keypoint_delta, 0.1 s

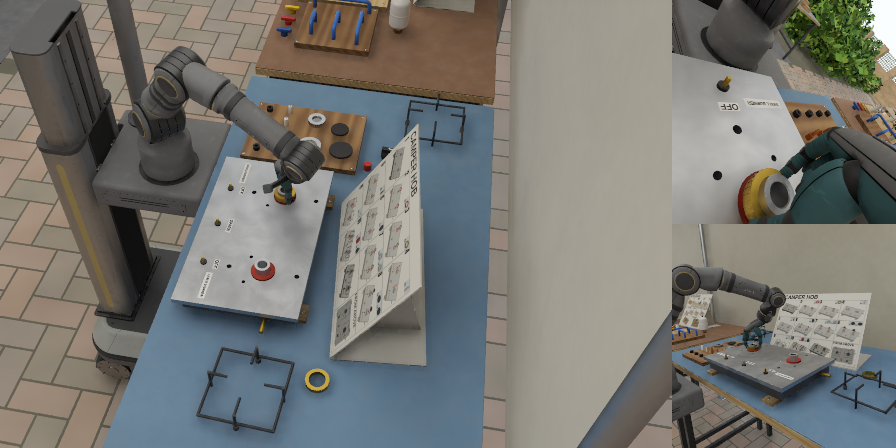R -81 1166 1103, 0 100 0, -34 0 94, 27, tips 14 12 105, 12 67 106, 5 37 60. Base. Camera 1229, 2 76 65, 100 -3 0

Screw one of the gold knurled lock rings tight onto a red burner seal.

R500499500501501495498501505t501496500i499504500m500500499 B500500500
